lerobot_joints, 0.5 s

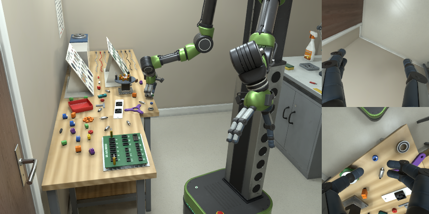R joints 22 -1 76 -36 -92 -63, 359 -403 860, 1 0 -100, 71 70 0, 47, tips 0 -33 130, 12 31 132, -12 31 132. L joints 41 37 76 -30 -114 -46, 532 686 1184, 33 34 -88, -94 6 -33, 126, tips 0 75 145, 12 -74 147, -12 -74 147. Torso joints 843. Base. Camera 1101 1258 1654, -40 -81 -43, -90 44 1
{"right_j1.pos": 22.2, "right_j2.pos": -1.1, "right_j3.pos": 76.0, "right_j4.pos": -36.2, "right_j5.pos": -92.0, "right_j6.pos": -62.5, "right_grip.pos": 37, "right_thumb_x.pos": 0.0, "right_thumb_y.pos": -32.6, "right_thumb_z.pos": 130.3, "right_index_x.pos": 11.5, "right_index_y.pos": 31.4, "right_index_z.pos": 131.7, "right_middle_x.pos": -11.5, "right_middle_y.pos": 31.3, "right_middle_z.pos": 131.7, "left_j1.pos": 41.0, "left_j2.pos": 36.6, "left_j3.pos": 76.3, "left_j4.pos": -30.0, "left_j5.pos": -113.7, "left_j6.pos": -46.0, "left_grip.pos": 100, "left_thumb_x.pos": 0.0, "left_thumb_y.pos": 75.2, "left_thumb_z.pos": 145.4, "left_index_x.pos": 11.5, "left_index_y.pos": -74.1, "left_index_z.pos": 146.5, "left_middle_x.pos": -11.5, "left_middle_y.pos": -74.1, "left_middle_z.pos": 146.5, "t1.pos": 843.1, "forward.pos": 0.0, "left.pos": 0.0, "turn_left.pos": 0.0}

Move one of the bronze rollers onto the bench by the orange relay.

{"right_j1.pos": 25.9, "right_j2.pos": 3.2, "right_j3.pos": 72.8, "right_j4.pos": -29.0, "right_j5.pos": -100.6, "right_j6.pos": -48.8, "right_grip.pos": 39, "right_thumb_x.pos": 0.0, "right_thumb_y.pos": -32.8, "right_thumb_z.pos": 130.0, "right_index_x.pos": 11.5, "right_index_y.pos": 32.7, "right_index_z.pos": 131.9, "right_middle_x.pos": -11.5, "right_middle_y.pos": 31.8, "right_middle_z.pos": 131.4, "left_j1.pos": 41.0, "left_j2.pos": 36.6, "left_j3.pos": 76.3, "left_j4.pos": -30.0, "left_j5.pos": -113.7, "left_j6.pos": -46.0, "left_grip.pos": 100, "left_thumb_x.pos": 0.0, "left_thumb_y.pos": 75.2, "left_thumb_z.pos": 145.4, "left_index_x.pos": 11.5, "left_index_y.pos": -74.1, "left_index_z.pos": 146.5, "left_middle_x.pos": -11.5, "left_middle_y.pos": -74.1, "left_middle_z.pos": 146.5, "t1.pos": 843.1, "forward.pos": 0.0, "left.pos": 0.0, "turn_left.pos": 0.0}
